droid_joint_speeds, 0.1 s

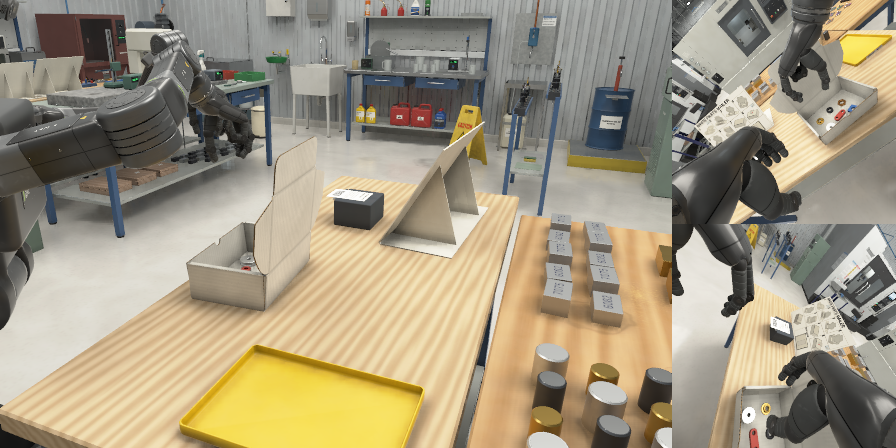R joints 109 24 -81 102 77 -81 57, 477 1 262, 0 0 -100, 92 39 0, 50, tips 15 14 125, 24 79 126, 6 80 125, -10 40 66, -21 40 59. L joints 80 45 -37 109 83 -99 15, 451 185 282, 0 0 -100, -75 66 0, 50, tips 14 -14 124, 21 -79 125, 4 -79 125, -12 -80 121, -27 -82 109. Torso joints 285. Base. Camera 355 -1156 538, 29 89 -36, 95 -31 1

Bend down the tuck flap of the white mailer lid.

[0.00, 0.01, 0.00, 0.00, 0.00, 0.00, 0.00, 0.48, 0.000, 0.000, 0.000, 0.000, 0.000, 0.000, 0.000, 0.000, 0.000, 0.000, 0.000, 0.000, 0.000, 0.000, 0.000, 0.00, -0.01, 0.00, 0.00, 0.00, 0.00, 0.00, 0.48, 0.000, 0.000, 0.000, 0.000, 0.000, 0.000, 0.000, 0.000, 0.000, 0.000, 0.000, 0.000, 0.000, 0.000, 0.000, 0.000, 0.004, 0.085, -0.26]
